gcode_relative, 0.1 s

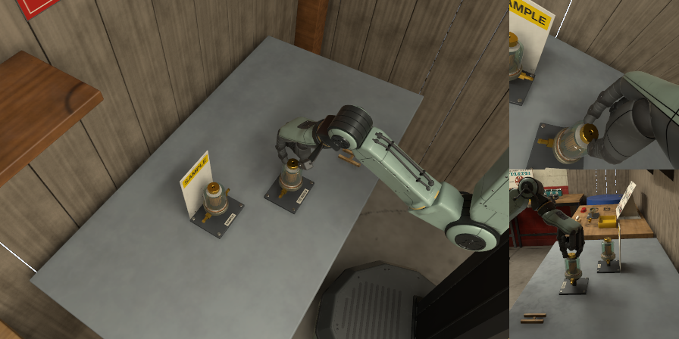R 484 -108 141, 0 0 -100, 80 -60 0, 8, tips 7 37 148, 30 73 150, 9 54 85, -13 51 74. Camera 414 503 974, 16 -55 -82, -96 -27 0

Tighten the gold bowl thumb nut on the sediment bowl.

G91 G1 X0.0 Y0.0 Z0.0 A0.0 B0.0 C0.0 S0.0
M100 (thumb) 1.9 0.0 -0.5
M100 (index) -1.8 0.3 -0.4
